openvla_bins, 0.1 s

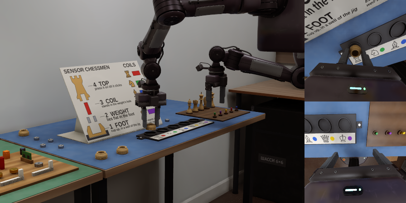R 272 4 1893, 0 98 18, 58 -15 80, 110. L -6 86 1696, 0 98 18, 94 -6 35, 39. Base. Camera 429, 0 -98 -18

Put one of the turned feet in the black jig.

128 128 128 128 128 128 255 127 132 128 128 128 128 66 128 128 128
